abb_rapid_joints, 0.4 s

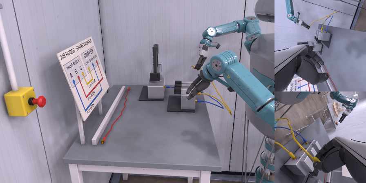R joints 65 117 -60 130 131 -48 -81, 328 -384 1090, 39 -9 -92, 24 97 1, 10, tips 15 34 124, 21 58 126, 4 59 125. L joints 66 46 -37 113 91 -75 -63, 495 148 1133, 59 -17 -79, 27 96 0, 26, tips 15 -26 124, 21 -68 125, 4 -67 125. Torso joints 333. Base. Camera 720 1081 1520, -1 -93 -36, -100 3 -5
T_ROB_R: MoveAbsJ [64.9,117.1,-59.9,130.3,130.9,-47.8,-80.9], vmax, fine, tool0;
T_ROB_R: g_MoveTo 9.6;
T_ROB_R: Set_thumb [15.1,34.1,124.5];
T_ROB_R: Set_index [20.9,58.5,125.6];
T_ROB_R: Set_middle [4.3,58.9,125.2];
T_ROB_L: MoveAbsJ [65.8,46.5,-36.8,113.0,90.7,-74.8,-63.3], vmax, fine, tool0;
T_ROB_L: g_MoveTo 25.8;
T_ROB_L: Set_thumb [15.2,-26.4,123.9];
T_ROB_L: Set_index [20.8,-67.6,125.1];
T_ROB_L: Set_middle [4.5,-66.8,124.9];
Set_torso [333.1];
Set_base [0.0,0.0,0.0];

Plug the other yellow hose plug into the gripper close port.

T_ROB_R: MoveAbsJ [66.6,110.4,-72.9,111.8,133.6,-49.3,-97.9], vmax, fine, tool0;
T_ROB_R: g_MoveTo 0.0;
T_ROB_R: Set_thumb [15.8,51.0,118.6];
T_ROB_R: Set_index [19.9,46.8,121.4];
T_ROB_R: Set_middle [4.6,52.8,122.5];
T_ROB_L: MoveAbsJ [65.9,46.4,-36.9,112.9,90.6,-74.9,-63.3], vmax, fine, tool0;
T_ROB_L: g_MoveTo 26.3;
T_ROB_L: Set_thumb [15.3,-26.4,123.8];
T_ROB_L: Set_index [20.8,-67.4,125.0];
T_ROB_L: Set_middle [4.5,-66.8,125.0];
